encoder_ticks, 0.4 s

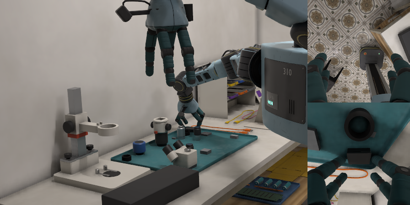R joints 103 110 -123 49 76 -64 -13, 58 -842 29, -26 -32 -91, 77 -64 0, 46, tips 19 -31 131, 19 31 131, -19 31 131, -19 -31 131. L joints 132 34 -102 66 -63 115 -56, 495 237 430, 0 0 -100, 0 -100 0, 112, tips 19 66 131, 19 -66 131, -19 -66 131, -19 66 131. Torso joints 626. Base. Camera 773 1108 567, -27 -94 -20, -96 28 -5
3219,3302,648,2603,2909,1323,1905,46,19,-31,131,19,31,131,-19,31,131,-19,-31,131,3550,2439,882,2795,1336,3353,1406,112,19,66,131,19,-66,131,-19,-66,131,-19,66,131,626,0,0,2048

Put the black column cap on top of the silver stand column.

3223,3302,641,2600,2914,1326,1903,37,19,-26,131,19,26,131,-19,26,131,-19,-26,131,3550,2438,882,2795,1336,3353,1406,112,19,66,131,19,-66,131,-19,-66,131,-19,66,131,626,0,0,2048
